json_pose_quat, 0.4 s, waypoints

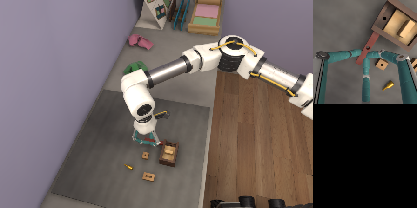R 643 -220 48, -5 -5 -100, 14 99 -6, 9, tips 0 -15 199, 5 7 197, -6 7 197. Camera 548 173 846, 9 -59 -80, -99 -10 -3
{"arm": {"position": [0.643, -0.220, 0.048], "rotation": [0.022, -0.072, -0.997, 0.027], "gripper": 0.009, "thumb": [0.000, -0.015, 0.199], "index": [0.005, 0.007, 0.197], "middle": [-0.006, 0.007, 0.197]}}

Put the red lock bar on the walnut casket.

{"arm": {"position": [0.638, -0.220, 0.049], "gripper": 0.000, "thumb": [0.000, -0.003, 0.195], "index": [-0.001, -0.001, 0.194], "middle": [-0.001, 0.001, 0.194]}}
